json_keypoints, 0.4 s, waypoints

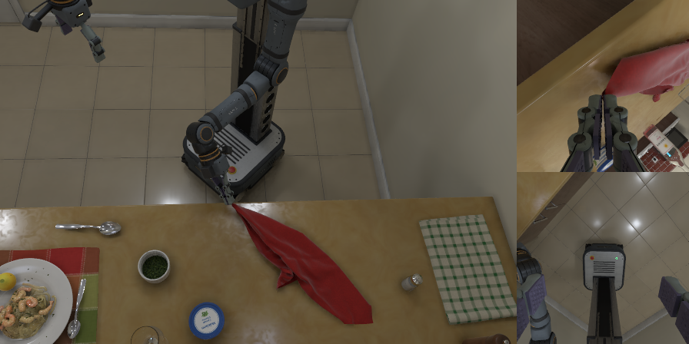R 606 27 502, 0 0 -100, 0 -100 0, 106. L 509 410 53, 18 68 -71, -40 71 58, 1. Camera 918 759 1295, -39 -24 -89, -66 75 8
{"right": {"points": [606.6, 26.9, 621.6, 606.4, 89.6, 501.4, 606.5, -36.3, 501.7]}, "left": {"points": [487.2, 328.2, 137.6, 505.0, 417.8, 59.0, 513.5, 402.9, 46.8]}}

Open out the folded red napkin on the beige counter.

{"right": {"points": [606.7, 27.1, 621.6, 606.5, 89.9, 501.5, 606.6, -36.1, 501.7]}, "left": {"points": [486.8, 319.7, 125.4, 504.7, 409.2, 46.7, 513.4, 393.9, 34.2]}}
